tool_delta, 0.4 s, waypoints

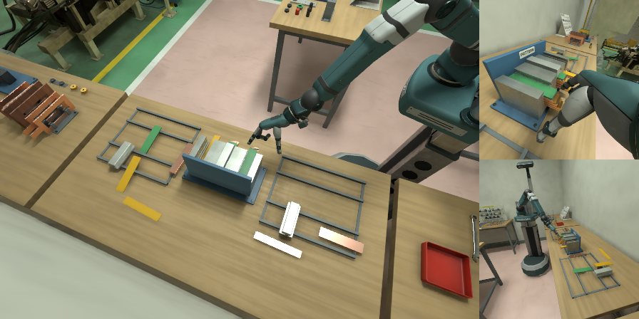R 89 731 478, -19 85 -49, -94 -2 34, 72, tips 15 -12 123, 15 106 124, 7 43 74. Base. Camera 842, -1 87 50, 100 1 0

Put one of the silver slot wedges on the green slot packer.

R518513487500502501481t500514502i500487502m500500499
